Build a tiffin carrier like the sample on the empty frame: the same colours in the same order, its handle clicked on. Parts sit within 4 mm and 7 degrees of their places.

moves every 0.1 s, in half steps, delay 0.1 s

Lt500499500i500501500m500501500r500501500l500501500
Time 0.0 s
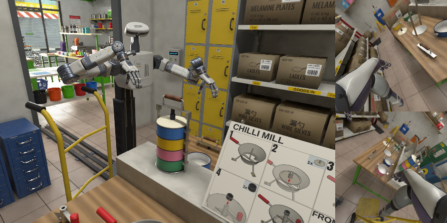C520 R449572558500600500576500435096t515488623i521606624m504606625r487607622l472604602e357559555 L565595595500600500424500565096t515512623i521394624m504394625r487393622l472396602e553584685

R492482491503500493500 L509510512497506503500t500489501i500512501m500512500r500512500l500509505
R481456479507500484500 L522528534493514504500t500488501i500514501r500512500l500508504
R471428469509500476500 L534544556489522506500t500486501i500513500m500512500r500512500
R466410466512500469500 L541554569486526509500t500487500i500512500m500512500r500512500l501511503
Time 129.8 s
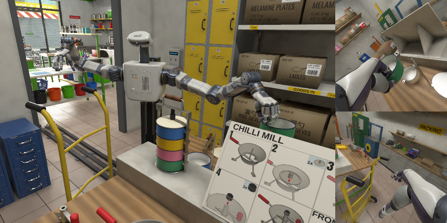C520 R345556580531591472474480406096t515488623i521606624m504606625r487607622l472604602e325563685 L603587463506596474480526594000t516462624i523448626m504450623r488449622l473440609e573586565

L453472498498540500500
L457482499500540500500
L457492499500540500500
L454498497500540502500
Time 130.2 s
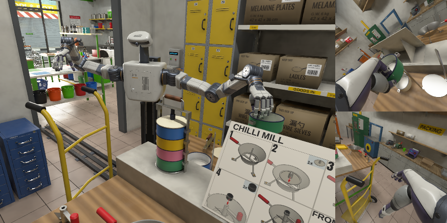C520 R345556580531591472474480406096t515488623i521606624m504606625r487607622l472604602e325563685 L593581463499596474508526596000t516462624i523448626m504450623r488449622l473440609e571583562

L451502498500540502500
L450504496500540500500
L451504498498540500500
L453504498498538500500
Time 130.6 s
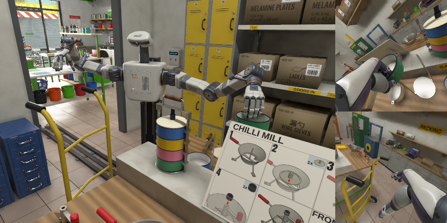C520 R345556580531591472474480406096t515488623i521606624m504606625r487607622l472604602e325563685 L583582462491597476535526590000t516462624i523448626m504450623r488449622l473440609e567580558

L457504499500534500500
L463502498500528500500
L475500499500520500500
L488500501t499481492i497515493m500502499
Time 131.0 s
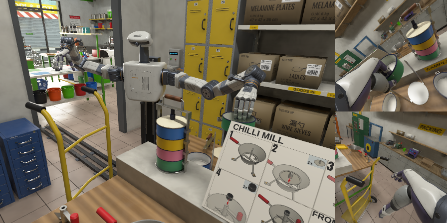C520 R345556580531591472474480406096t515488623i521606624m504606625r487607622l472604602e325563685 L574583462485596478554526580000t516462624i523448626m504450623r488449622l473440609e563576555

hold
hold
L502498500
hold
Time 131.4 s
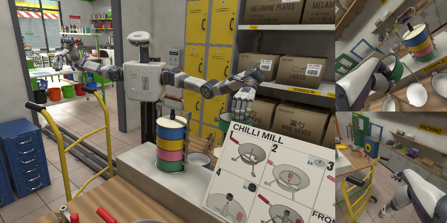C520 R345556580531591472474480406096t515488623i521606624m504606625r487607622l472604602e325563685 L573583462485597479556526578000t516462624i521448626m504450623r488449622l473440609e563576555

hold
L500516500498496502500
L500534500498494502500
L502548500
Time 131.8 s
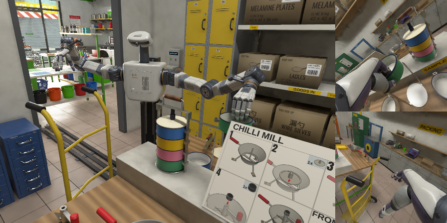C520 R344556580531591472474480406096t515488623i521606624m504606625r487607622l472604602e325563685 L573585462485596478555527579000t516462624i521448626m504450623r488449622l472440609e564580556

L500542498
L500526500
hold
Lt498482493l500501500
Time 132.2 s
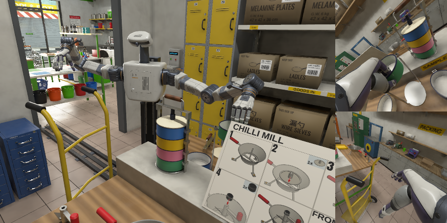C520 R345556580531591472474480406096t515488623i521606624m504606625r487607622l472604602e325563685 L573593462485596478554527580000t516462624i521448626m504450623r488449622l472440609e565584557

hold
hold
L500510500
L500518500
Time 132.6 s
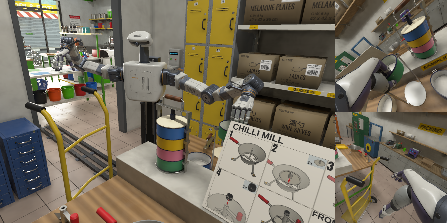C520 R345556580531591472474480406096t515488623i521606624m504606625r487607622l472604602e325563685 L573593462485596478554527580000t516462624i521448626m504450623r488449622l473440609e565585557

L500524500
L500524500
L498536502500498502500
L500550502
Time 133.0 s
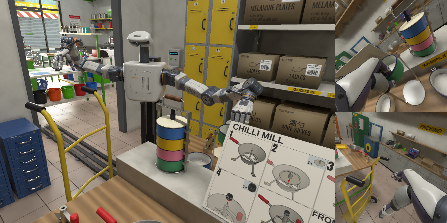C520 R345556580531591472474480406096t515488623i521606624m504606625r487607622l472604602e325563685 L573598462485596478554527580000t516462624i521448626m504450623r488449622l473440609e565587558

L500566500
L500578500
L500582500
L500582500
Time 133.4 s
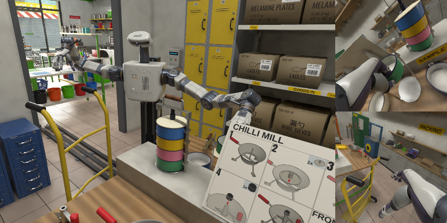C520 R345556580531591472474480406096t515488623i521606624m504606625r487607622l472604602e325563685 L574615462484596478553527580000t516462624i521448626m504450623r488449622l473440609e566597561

L500582500
L500582500
L500582500
L500580500
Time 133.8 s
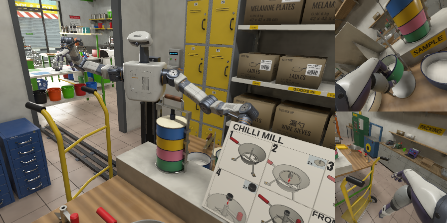C520 R345556580531591472474480406096t515488623i521606624m504606625r487607622l472604602e325563685 L574630462484596478553527580000t516462624i521448626m504450623r488449622l473440609e565602563

L500578502m500502498l499502500
L500570502
L498556500
L500540500
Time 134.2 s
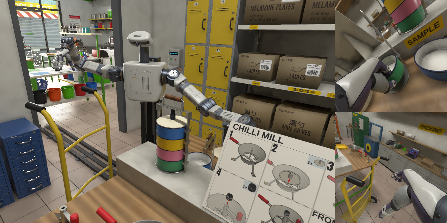C520 R345556580531591472474480406096t515488623i521606624m504606625r487607622l472604602e325563685 L573647462484596478553527580000t516462624i521448626m504450622r488449622l472441610e562608563

L502526500
L500520500
hold
Lt498482493l499503499
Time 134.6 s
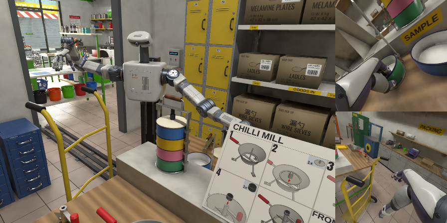C520 R345556580531591472474480406096t515488623i521606624m504606625r487607622l472604602e325563685 L573651462484596478553527580000t515462624i521448626m504450622r488450622l472441610e561608562

L500502500
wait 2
Lt499491497i499508497m500501500r500501499l500501500
Lt501500500i500501500m500501500r500500501l501500500
L500504500500500500500t500502500i500498500m500498500r500498500l500498500
Lt500504500i500494501m500496500r500496500l500498500
Lt499510500i500487499m500491500r500486499l499492500
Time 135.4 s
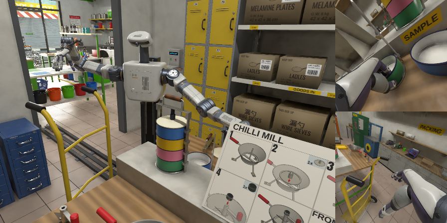C520 R345556580531591472474480406096t515488623i521606624m504606625r487607622l472604602e325563685 L573651462484596478553527580002t516464624i521446626m504449623r488448622l473440609e560608562

L500500500t499516500i500482499m500487501r500482500l499487500
Lt500510500i500488499m500485502l500489500
Lt500504500m500489502
hold
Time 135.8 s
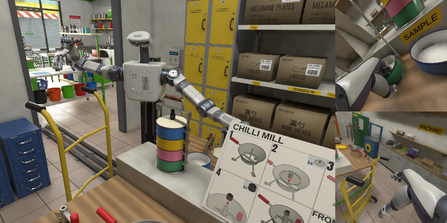C520 R345556580531591472474480406096t515488623i521606624m504606625r487607622l472604602e325563685 L573652462484596478553527580031t515477624i521429625m504434624r488431622l472428609e560608562

hold
L500482500
L500454500m500499500
L508436510e527490519
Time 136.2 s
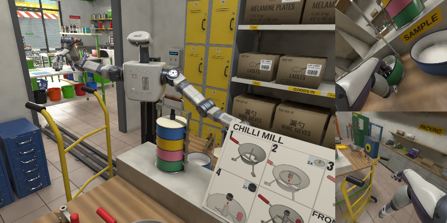C520 R345556580531591472474480406096t515488623i521606624m504606625r487607622l472604602e325563685 L573649462484596478553527580032t515477624i521429625m504430625r488430622l472427609e561608563

L521436530
L525446548500498498500
L518458557501492494500
L503466551501484487500
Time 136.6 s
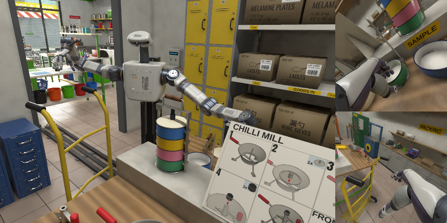C520 R345556580531591472474480406096t515488623i521606624m504606625r487607622l472604602e326562685 L577637468486596478552526581032t515477624i521429625m504430625r488430622l472427609e570610573

L486470538504478481500
L471470527503474477500
L464468522503472475500
L461468521503470477500
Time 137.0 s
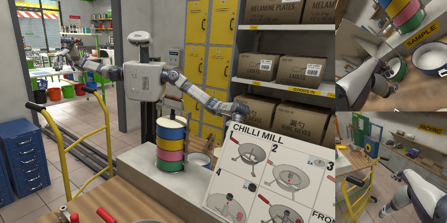C520 R345556580531591472474480406096t515488623i521606624m504606625r487607622l472604602e326562685 L575631476504598479542518589032t515477624i521429625m504430625r488430622l472427609e578611585

L463468518503470477500
L463468518503470475500
L461468519505470474500
L463468518505472474500
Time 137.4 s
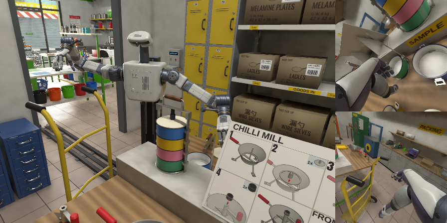C520 R345556580531591472474480406096t515488623i521606624m504606625r487607622l472604602e326562685 L568624481526595484524510597032t515477624i521429625m504430625r488430622l472427609e580608586

L465470518503472477500
L469474517502474479500
L474478514503478483500
L481486508503486487500
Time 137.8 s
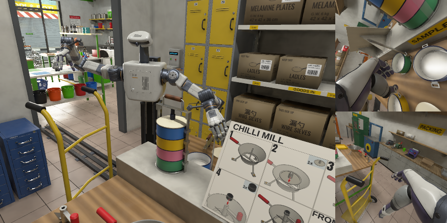C520 R345556580531591472474480406096t515488623i521606624m504606625r487607622l472604602e326562685 L562619484541591491508506599032t515477624i521429625m504430625r488430622l472427609e577607581

hold
L498498500
hold
hold
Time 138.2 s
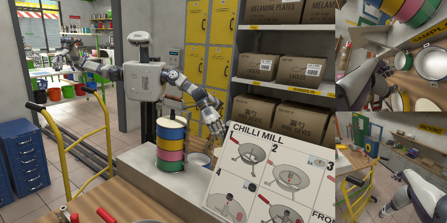C520 R345556580531591472474480406096t515488623i521606624m504606625r487607622l472604602e326562685 L560616485547588495502505600032t515477624i521429625m504430625r488430622l472427609e575607578

hold
R500498500 L500502500
R500494500e500494500 Le498500502
R500488500e500486500 L500502500e497496505
R500482500e500480502 Le499490506
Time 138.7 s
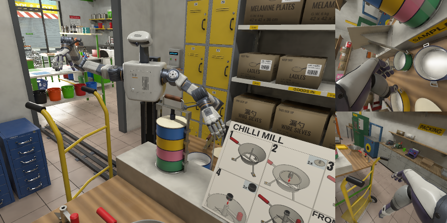C520 R345555580531591472474480406096t515488623i521606624m504606625r487607622l472604602e325562685 L560617485547588495502505600032t515477624i521429625m504430625r488430622l472427609e575608578

R500478500e500476500 Le502486508
R500474500e500472500 Le502482510
R500468500e500468500 Le501478512
R500464500e500464500 Le501476512
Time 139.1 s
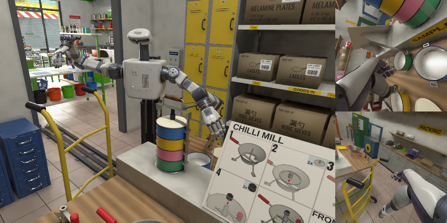C520 R345550580531591472474480406096t515488623i521606624m504606625r487607622l472604602e325556685 L560617485547588495502505600032t515477624i521429625m504430625r488430622l472427609e575603580

R500462500e500460500 L500502500e501474512
R500460500e500458500 Le501472512
R500458500e500456500 Le499472513
R500456500e500456500 Le499472513
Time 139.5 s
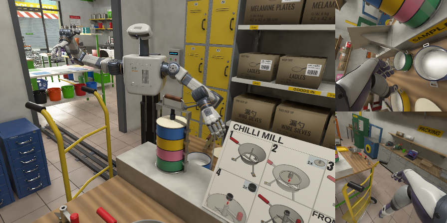C520 R345541580531591472474480406096t515488623i521606624m504606625r487607622l472604602e325547685 L560617485547588495502505600032t515477624i521429625m504430625r488430622l472427609e575598582

R500454500e500456498 Le499472513
R500452500e497458495 Le498472511
R500454500e497460495 Le496472511
R500456500e500456498 Le496470511
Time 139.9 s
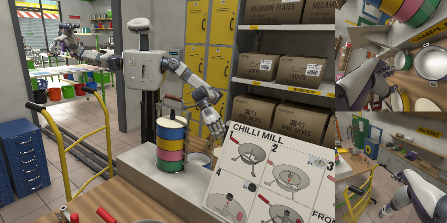C520 R345532580531591472474480406096t515488623i521606624m504606625r487607622l472604602e325539684 L560617485547588495502505600032t515477624i521429625m504430625r488430622l472427609e574592584

R500456500e500454502 Le496470511
R500458500e500454502 Le496470509
R500460500e503456503 Le494472509
R500464500e503456505 L500498500e493472508
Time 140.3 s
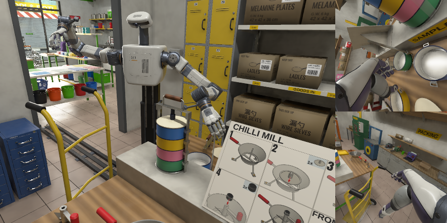C520 R345524580531591473474480406096t515488623i521606624m504606625r487607622l472604602e325532684 L560617485547588495502504600032t515477624i521429625m504430625r488430622l472427609e574587586

R500468500e503462503 Le495476507
R500472500e500470502 Le497480505
R500478500e500478500 Le497484505
R500480500e500482500 Le497486503
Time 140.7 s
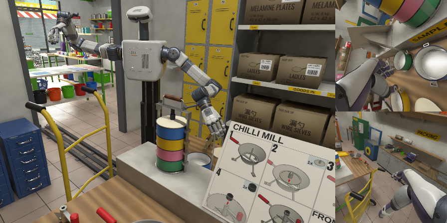C520 R345516580531591472474480406096t515488623i521606624m504606625r487607622l472604602e326523685 L560617485547588495502505600032t515477624i521429625m504430625r488430622l472427609e572581587

R500486500e500486500
R500492500e500492500 L500498500
L500498500
hold
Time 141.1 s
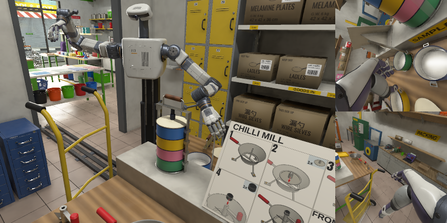C520 R345514580531591472474480406096t515488623i521606624m504606625r487607622l472604602e326521685 L560617485547588495502505600032t515477624i521429625m504430625r488430622l472427609e572580588

hold
L474504514493492506500
L445510530488482513500
L419518544485476516500
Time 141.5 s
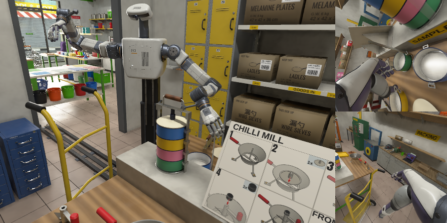C520 R345514580531591472474480406096t515488623i521606624m504606625r487607622l472604602e326521685 L555618488543590494496509600032t515477624i521429625m504430625r488430622l472427609e570583589

L410520548485474516500
L407526551485472517500
L407530551485472517500
L405536553485474517500
